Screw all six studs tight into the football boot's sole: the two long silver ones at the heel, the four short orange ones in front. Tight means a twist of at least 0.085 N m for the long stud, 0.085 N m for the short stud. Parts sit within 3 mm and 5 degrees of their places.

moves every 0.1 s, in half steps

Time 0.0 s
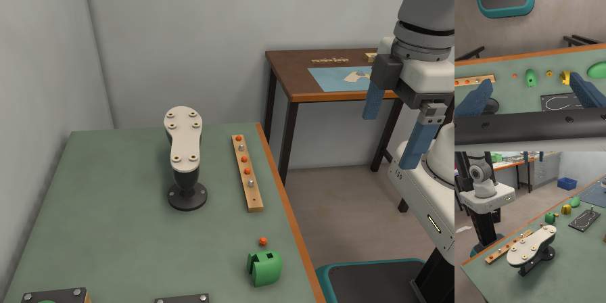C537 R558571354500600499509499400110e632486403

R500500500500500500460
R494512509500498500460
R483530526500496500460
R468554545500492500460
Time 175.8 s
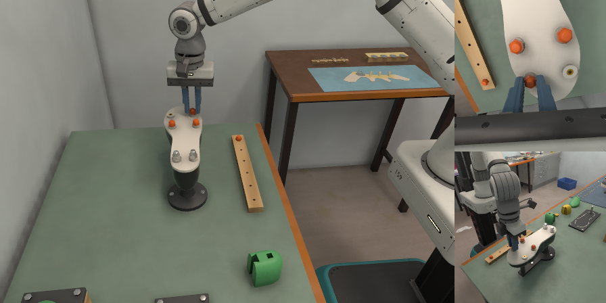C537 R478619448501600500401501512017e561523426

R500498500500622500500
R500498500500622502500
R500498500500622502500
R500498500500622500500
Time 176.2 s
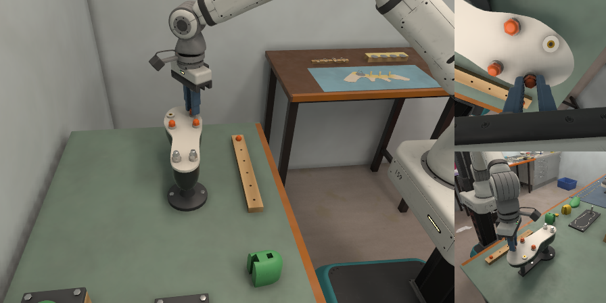C537 R478619448500600499445501584017e561523426

R500498500500614500500
R500498500500572500500
R500498500500528502500
hold
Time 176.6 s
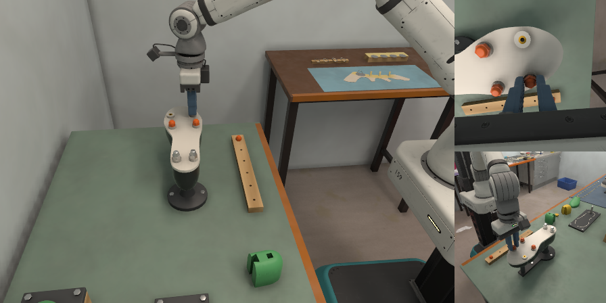C537 R478619448500600499496501600017e561523426

R500498500500500500500
hold
hold
R500498500500500500514
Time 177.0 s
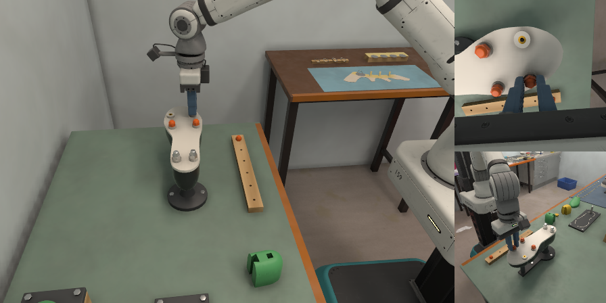C537 R478619448500600499497501600017e561523426

R500498500500500500507
hold
hold
R500500500500492500500
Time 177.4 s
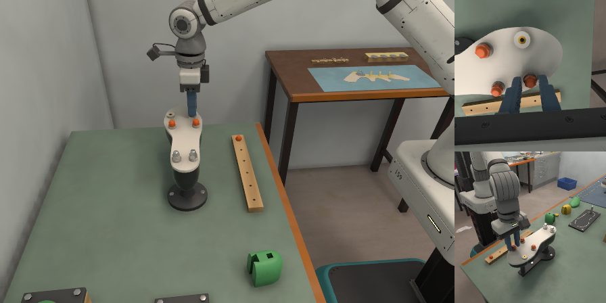C537 R478619448500600499496501600024e561523426

R500500500500452500500
R500500500500408500500
R502500500500384500500
R502500500500378498500
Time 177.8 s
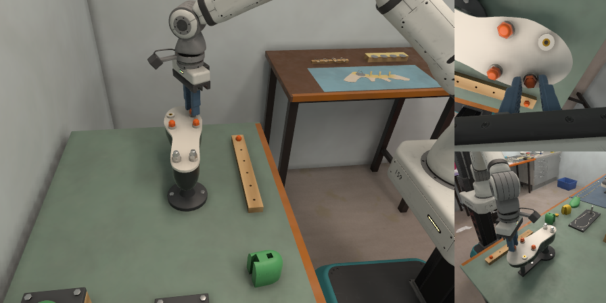C537 R478619448500600500437500577024e561523426

R500500500500378498500
R500500500500378498500
R502500500500378500500
R502500500500378500500
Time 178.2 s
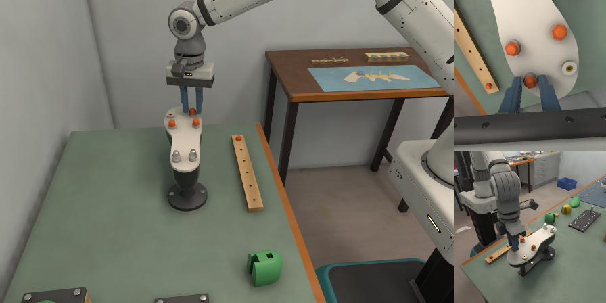C537 R478619448501600500400501501024e561523426

R500500500500380498500
R498500500500380498500
R500498500500378498500
R502498500500378500500
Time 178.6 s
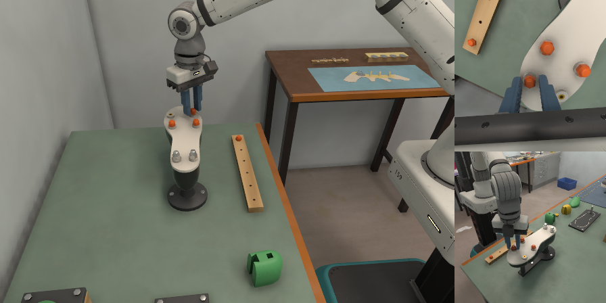C537 R478619448501600501435501424024e561523426

R500500500500378500500
R500500500500378498500
R500500502500378498500
R500498500500378500500
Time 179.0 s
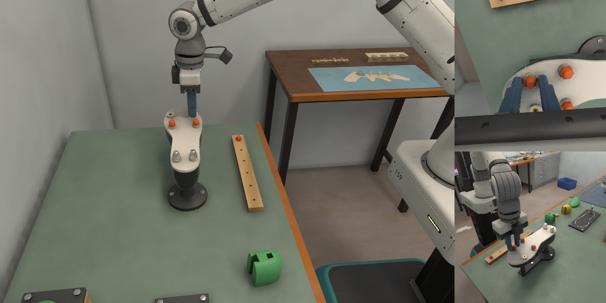C537 R478619448500600501517501401024e561523426

R500498500500380500500
R500500500500380500500
R500500500500378498500
R500500500500378498500
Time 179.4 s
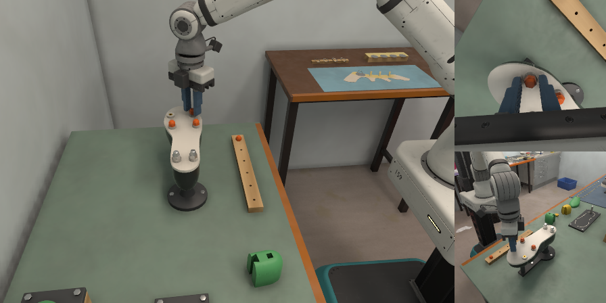C537 R478619448500600500586501449024e561523426

R500500500500378500500
R500500500500378500500
R500498500500378500500
R500498500500386500476
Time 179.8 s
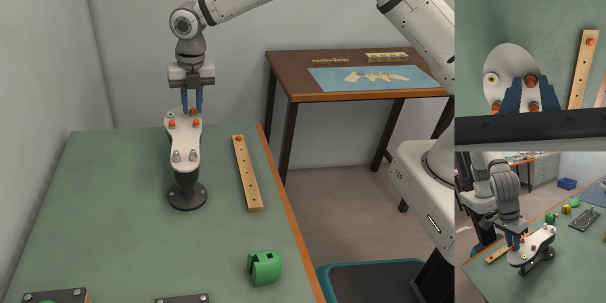C537 R478619448499600500594501533024e561523426

R502500500500428500500
R502500500500472500500
hold
R500500500500508500500
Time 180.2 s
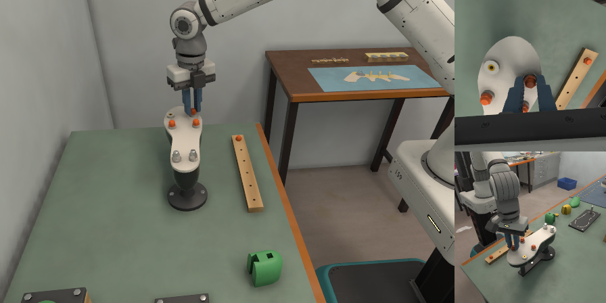C537 R478619448499600500585501553017e561523426

R500500500500550500500
R500500500500594500500
R500500500500616500500
R500500500500620500500
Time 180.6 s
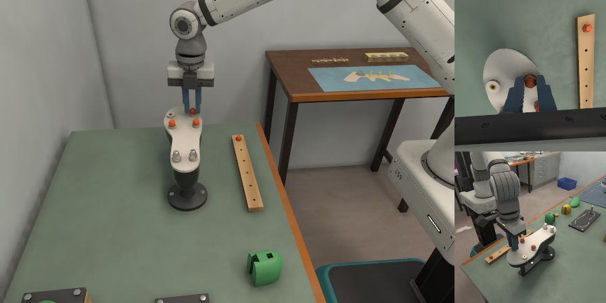C537 R478619448500600500600500490017e561523426

R500500500500622502500
R500500500500622502500
R500500500500622502500
R500500500500622500500
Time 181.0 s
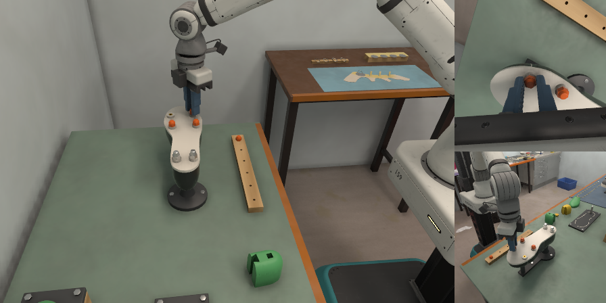C537 R478619448500600501556501417017e561523426

R500500500500622500500
R500498500500620500500
R500498500500620502500
R500498500500622502500
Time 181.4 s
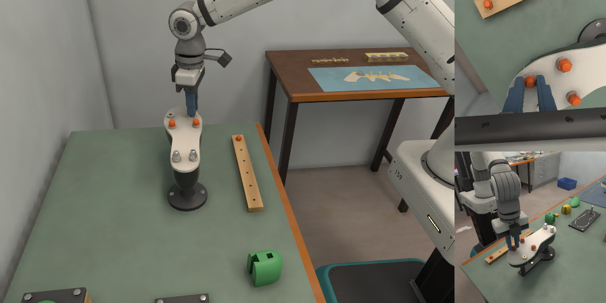C537 R478619448500600501473501404017e561523426

R500498500500622502500
R500498500500622500500
R500498500500622500500
R500498500500622500500
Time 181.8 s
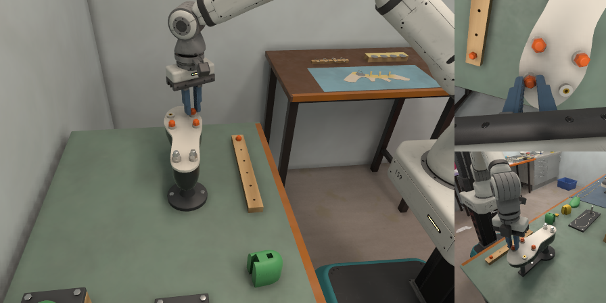C537 R478619448501600500409501459017e560523426

R500498500500622502500
R500498500500622502500
R500498500500622502500
R500498500500622500500
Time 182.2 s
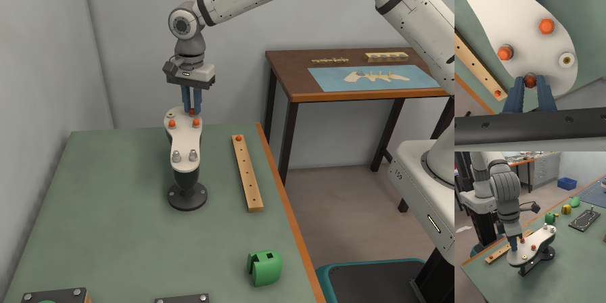C537 R478619448501600499410501543017e560524426

R500498500500622500500
R500498500500622502500
R500498500502622502500
R500498500500612500500
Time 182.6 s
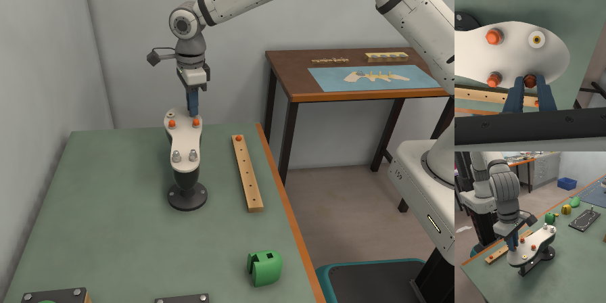C537 R478619448500600499475501597017e561523426

R500498500500572500500
hold
R500498500500506500500
hold
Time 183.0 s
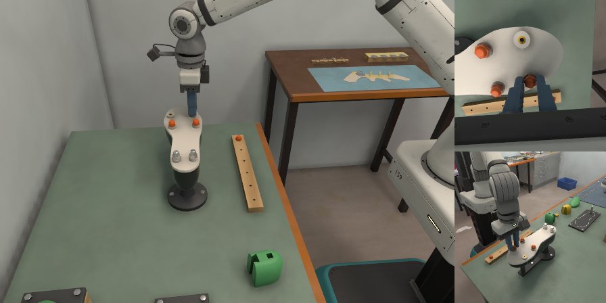C537 R478619448500600499497501600017e561523426

hold
R500498500500500502515
R500498500500500502507
hold
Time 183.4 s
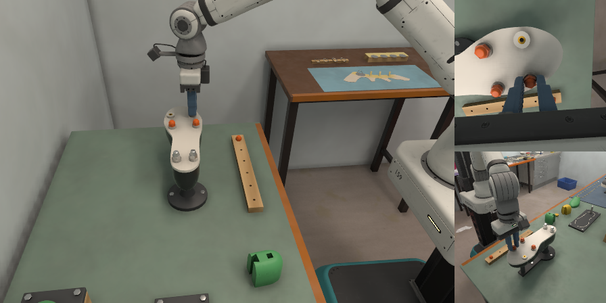C537 R478619448500600499497501600022e561523426

hold
R500500500500492500500
R500500500500450498500
R500500500500406498500
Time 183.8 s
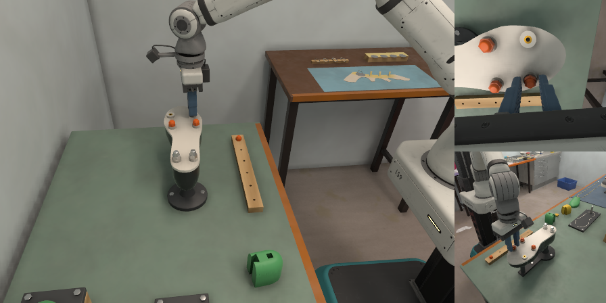C537 R478619448500600499474501597024e561523426

R502500500500384500500
R502500500500380500500
R502500500500378500500
R500500500500378500500
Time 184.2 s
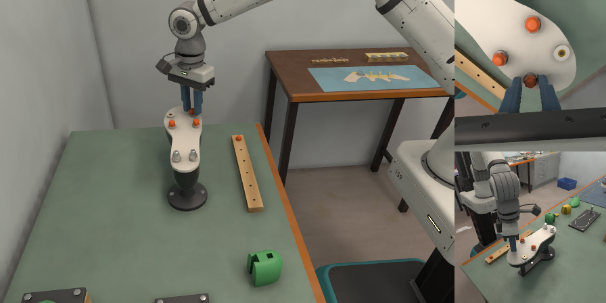C537 R478619448501600500410501543024e561523426

R500500500500378500500
R500498500500378500500
R500500500500378498500
R500500500500380498500
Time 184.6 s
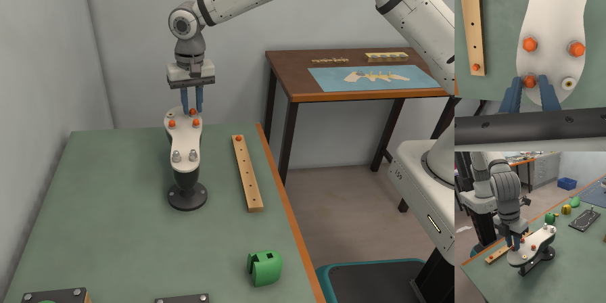C537 R478619448501600500409501458024e561523426

R500500500500380500500
R500500500500378500500
R500498500500378500500
R500500500500378500500
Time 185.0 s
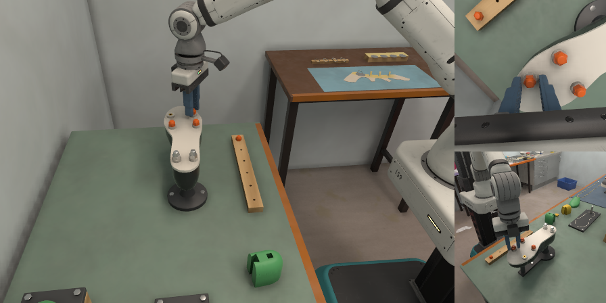C537 R478619448500600500473500404024e561523426

R500500502500378500500
R500500502500378498500
R500498500502378498500
R500500498500378500500
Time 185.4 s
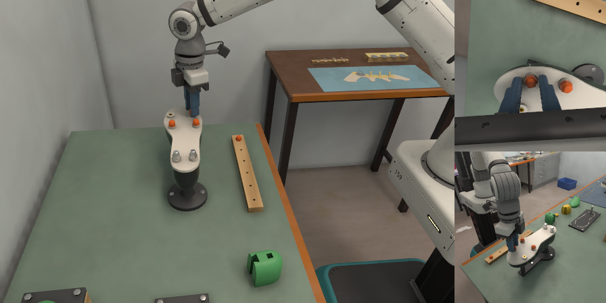C537 R478619448500600501557501418024e561523426

R502498500500380500500
R500500502500380500500
R500500500500378500500
R500500498500378500500
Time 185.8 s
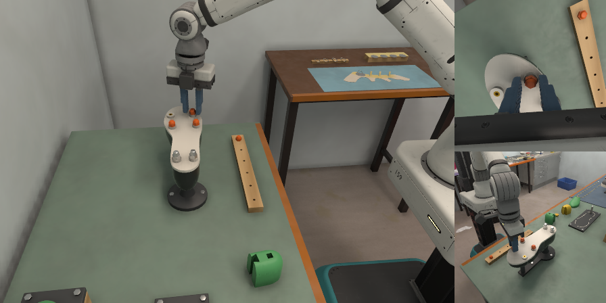C537 R478619448499600500600501490024e561523426

R502498500500378500500
R500498500500386500476
R500500500500428500500
R500500500500472500500
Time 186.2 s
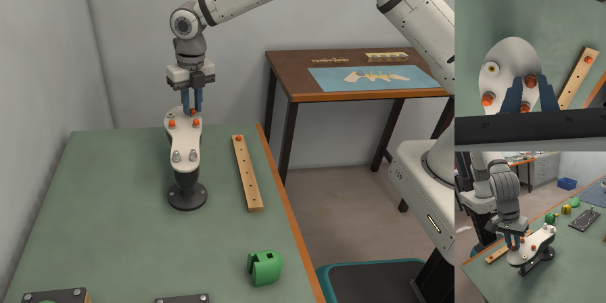C537 R478619448499600500585501552019e561523426

hold
R500500500500500500500
hold
R500500500500508500500
R500500500500546500500
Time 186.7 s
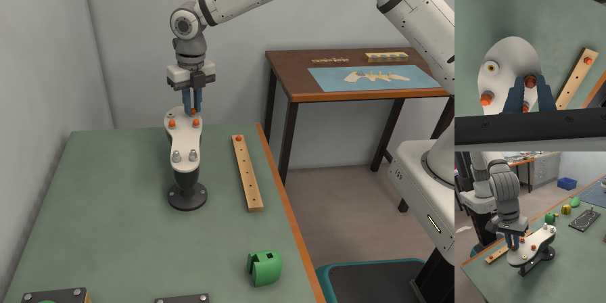C537 R478619448499600500586501551017e561523426

R500500500500588500500
R500498500500610500500
R500498500500614500500
R500498500500616502500
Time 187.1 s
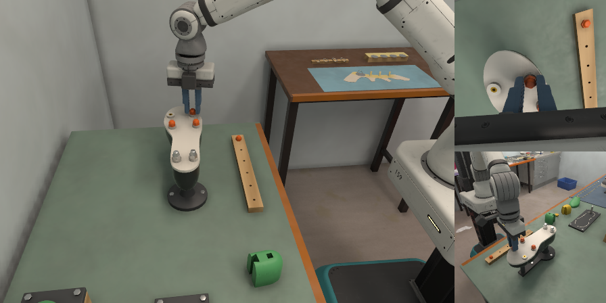C537 R478619448500600500599500483017e561523426

R500498500500616502500
R500498500500616500500
R500498500500616500500
R500498500500616502500
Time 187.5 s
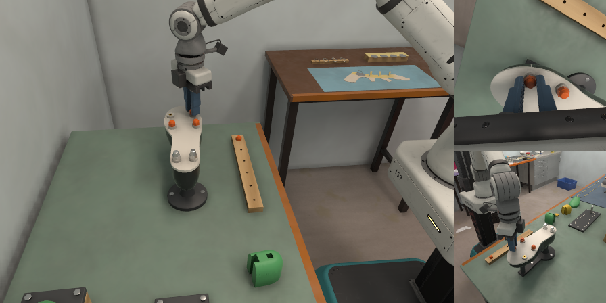C537 R478619448500600500554500416017e561523426

R500498500500614502500
R500498500500614502500
R500498500500616500500
R500498500500616500500
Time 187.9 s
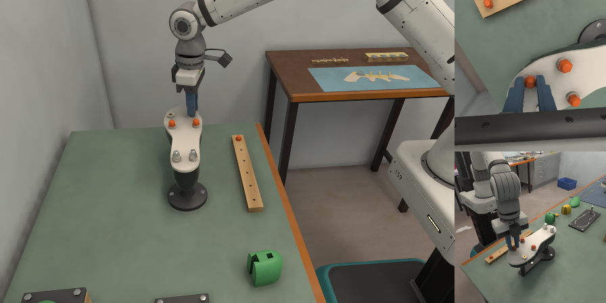C537 R478619448500600500475500403017e561523426

R500498500500616500500
R500498500502616502500
R500498500502616500500
R500498500500614500500
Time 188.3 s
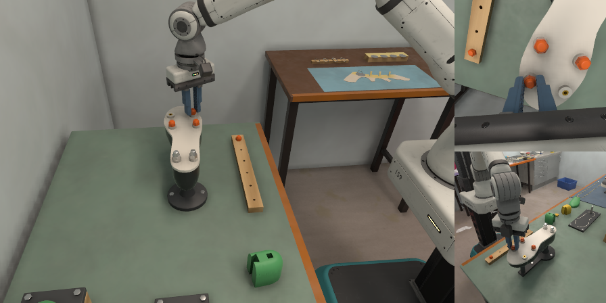C537 R478619448501600500412501453017e560523426

R500498500500612500500
R500498500500596502500
R500498500500578502500
R500498500500560500500
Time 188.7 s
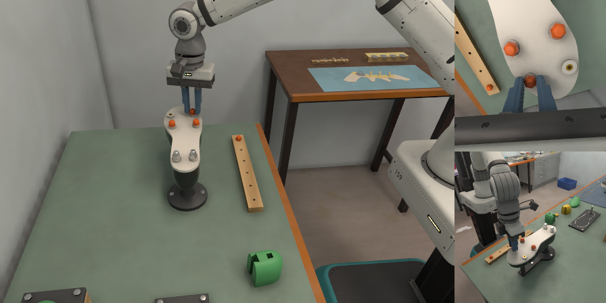C537 R478619448500600500402500520017e561523426

R500498500500546500500
R500498500500532500500
R500498500500522500500
R500498500500514500500
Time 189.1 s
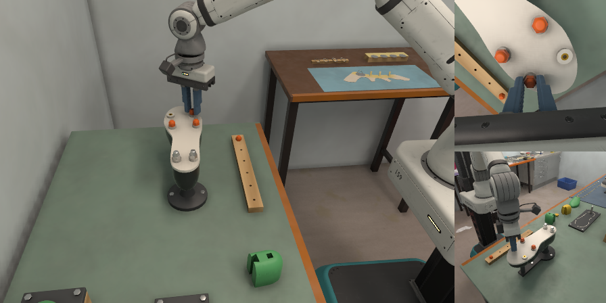C537 R478619448501600499410501544017e560524426

hold
hold
R500500500500500500515
R500500500500500500508
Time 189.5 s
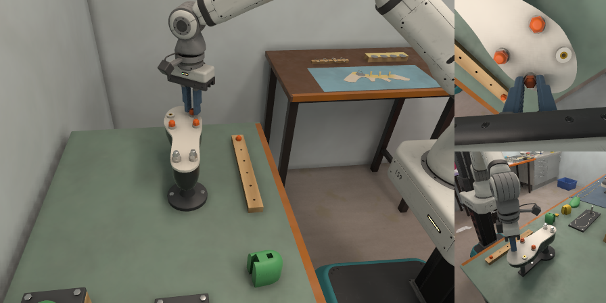C537 R478619448501600499412501547017e561523426

hold
hold
hold
hold
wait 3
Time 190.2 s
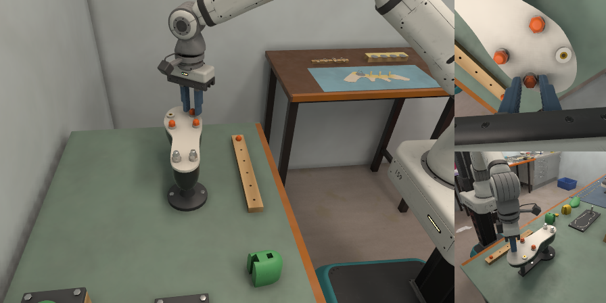C537 R478619448501600499412501547025e560524426

R504476501500480500500
R511454504500456500505
R541456518500424500500
R570480533500400500500
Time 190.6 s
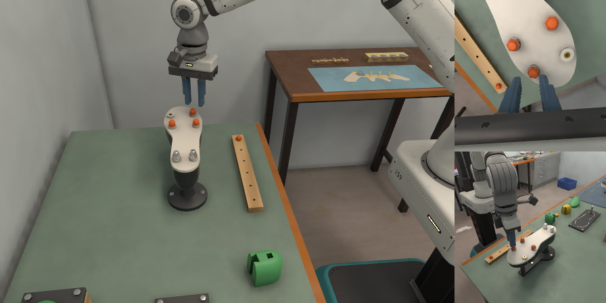C537 R481613449501600500402501519027e564519426

R590516543500386500500
R595550544500382498500
R588582539500380498500
R572596534500380498500
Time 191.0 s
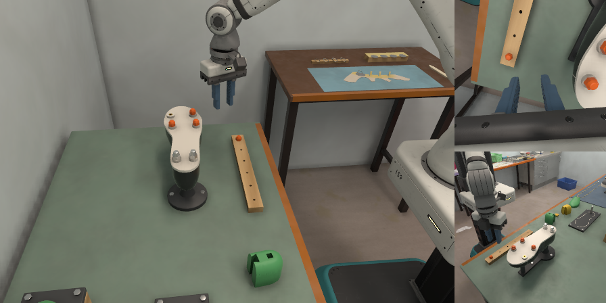C537 R500622458500600500420500440030e573512430

R556604525500380498500
R541602518500386500500
R527580513500412500500
R516552507502442500500
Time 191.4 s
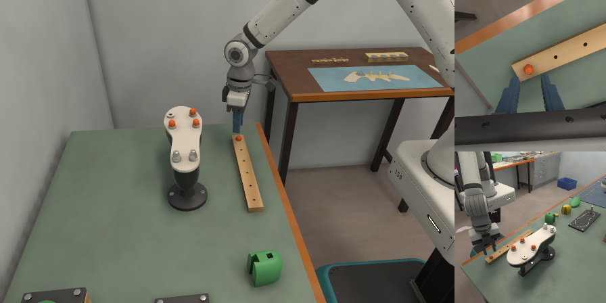C537 R509642462500600500484500401030e570517435

R507524503502472500500
hold
hold
R500498500500500500500
hold
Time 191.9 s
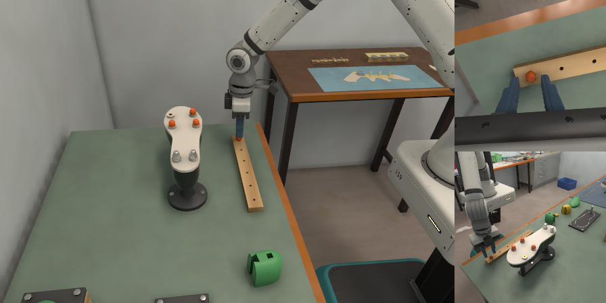C537 R510645462500600501497501400030e569518436

hold
R500510500
R498520500
R498524500
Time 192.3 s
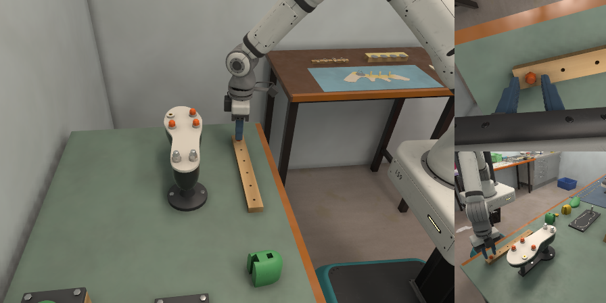C537 R510647462500600501497501400030e568519436

R500520500
R502512500
R500508500
hold
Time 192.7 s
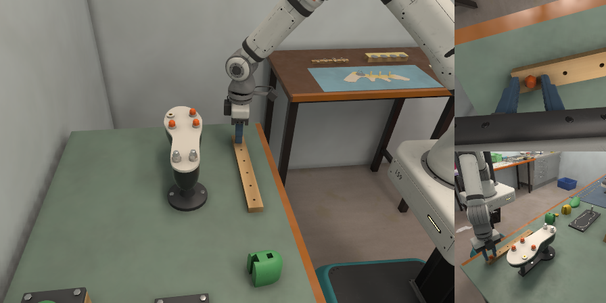C537 R510650462500600501497501400030e566521437

hold
R500498500500500500470
hold
hold
R502500500
